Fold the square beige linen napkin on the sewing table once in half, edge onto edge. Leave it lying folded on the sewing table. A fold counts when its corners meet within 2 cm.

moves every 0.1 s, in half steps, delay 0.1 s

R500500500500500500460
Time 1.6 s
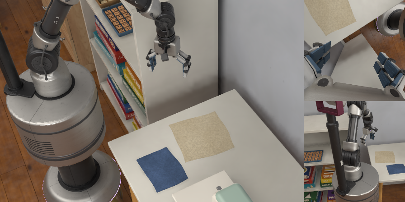C547 R489831595500600500406500534120e423717592

R498508483500492500460
R494518457500480500460
R493538438500470500500
R493556436500466500500
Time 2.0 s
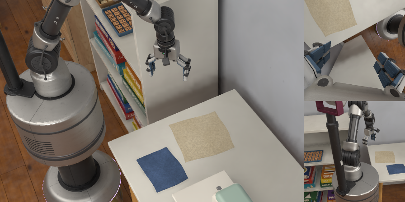C547 R488834590500600500403500526120e424718591

R494574443500464500500
R494578449498462500500
R495584455498462500460
R495586464498462500460
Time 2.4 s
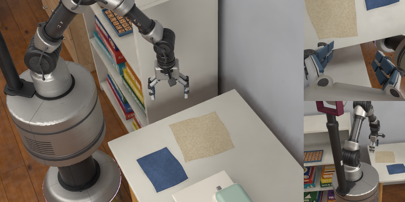C547 R487851577500600500400500496101e433725584

R497590470500462500460
R498590477500462500460
R498584485500468498460
R498572491499476498460
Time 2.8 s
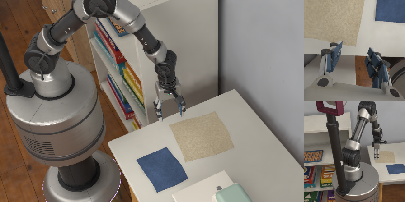C547 R486867572499600500404499473068e441733580

R499548496498488500464
hold
R500504500500500500500
hold
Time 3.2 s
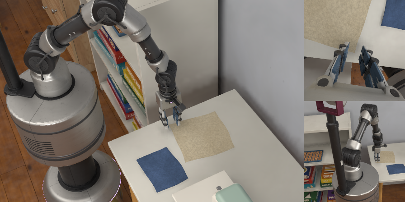C547 R486875572500600500406500465028e447739578

hold
hold
R502502499
R503506497
R503508497
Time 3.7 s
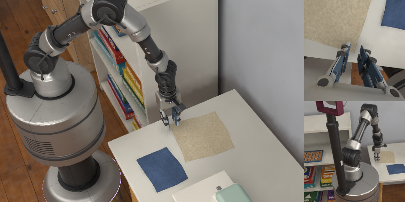C547 R486876571500600500406500465027e448740578

R501508496
R501508494500500498500
R501510494
R501510496
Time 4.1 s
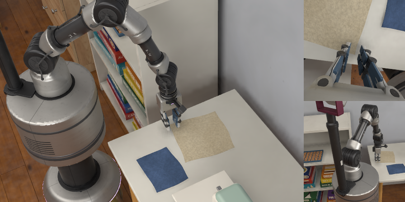C547 R487877571500600500406500465027e448741578

R500510498
R500510498
R500512500
R500512500
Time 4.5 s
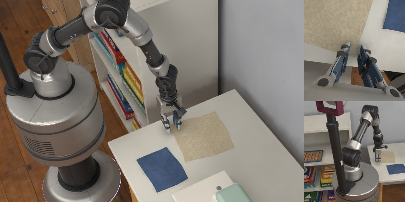C547 R487879570500600500406500465027e449742577

R500512500
R500510500
R500510500
R500500500
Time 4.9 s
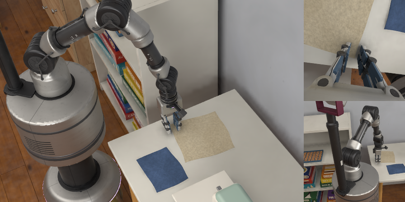C547 R487881570501600500406501465027e450744577

hold
hold
hold
hold
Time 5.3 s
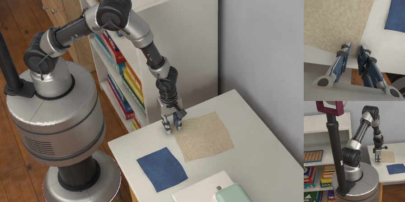C547 R487881570501600500406501465027e450744577

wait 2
R500504500
R502504500500500500491
R506504501
R507504504500500500484
R509504504
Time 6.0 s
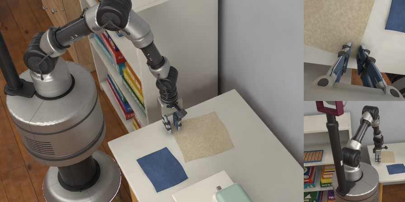C547 R488881570501600500406501465020e450744577

R509504504500500502493
R512504503500500502495
R510504502
hold
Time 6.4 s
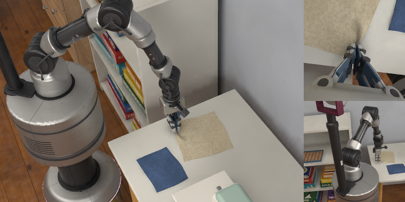C547 R490882571500600500406500465002e451745577

hold
hold
R509482504500500498500
R521458507501500494500
R534438511502502492500
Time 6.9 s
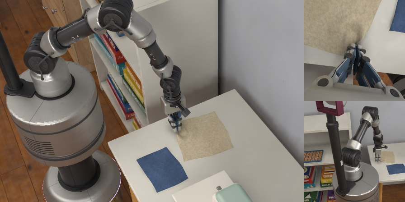C547 R491880572501600501406501465002e450743578

R542434514502502490500
R559440519503504486500
R569450521506504483500
R579472522507504481500
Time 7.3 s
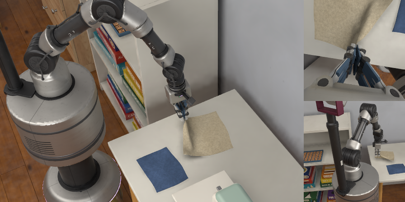C547 R501867575509600502406509467002e446738581

R585492523507502479500
R580522526507502481500
R573542522506502483500
R560556517503504488500
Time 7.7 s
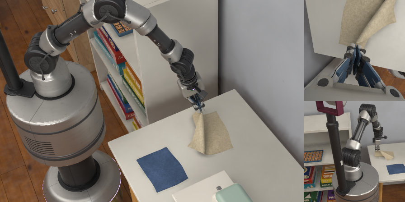C547 R516866579521598506407522469002e449741582

R548558514502502492500
R532552512501502496500
R521542507
R510522502
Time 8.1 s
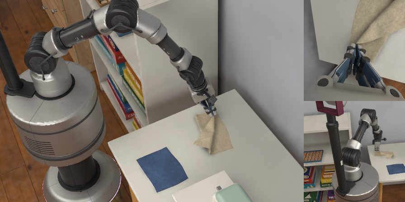C547 R526877583526596508408527471002e456753583

hold
hold
R500502500
R500502500
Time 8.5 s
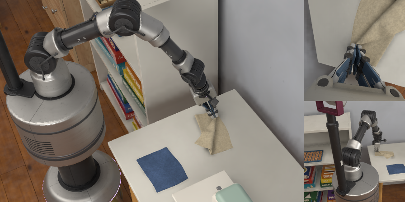C547 R527880583527596508408528472002e458755583

hold
hold
R504494499
R510488500
R510496500
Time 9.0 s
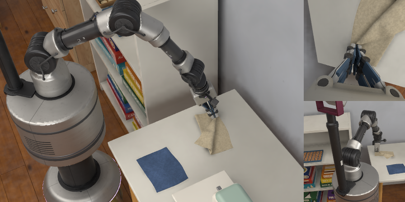C547 R528879583527596508408528472002e457755583

R508508502500500500518
hold
R502496500500500500524
R498474493500502500500
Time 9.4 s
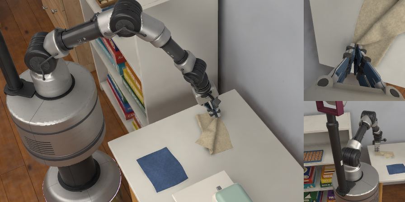C547 R529880583526596508408528472009e458757583

R492456484502504500500
R484456473503516505500
R480464466502530509500
R479476462501538513500
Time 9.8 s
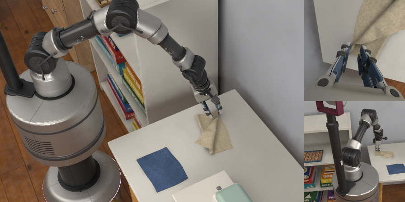C547 R527872579525596507406526479028e454750581

R476482457501538513500
R476488455503536511500
R474492456503536511500
R474498456501538513500
